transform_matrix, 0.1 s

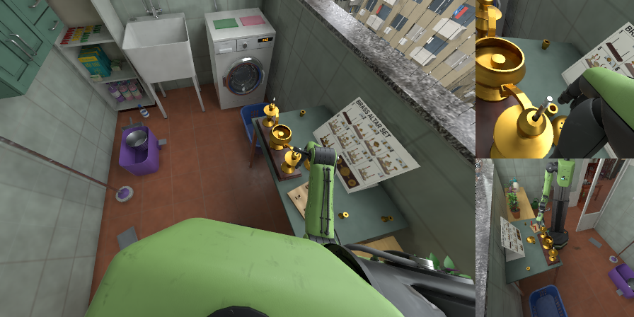R 523 -218 235, 3 11 -99, 93 -37 -1, 71, tips 15 -12 123, 15 104 124, 6 43 74, -10 40 66. Base. Camera 114 12 886, 47 9 -88, 18 -98 0
matrix: 0.366 0.930 0.033 0.523 0.923 -0.367 0.113 -0.218 0.117 -0.011 -0.993 0.235; gripper: 0.071; thumb: 0.015 -0.012 0.123; index: 0.015 0.104 0.124; middle: 0.006 0.043 0.074; ring: -0.010 0.040 0.066
base: 0.000 0.000 0.000

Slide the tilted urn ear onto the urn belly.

matrix: 0.365 0.931 0.033 0.523 0.924 -0.366 0.114 -0.218 0.119 -0.011 -0.993 0.252; thumb: 0.015 -0.012 0.124; index: 0.016 0.105 0.124; ring: -0.010 0.040 0.065
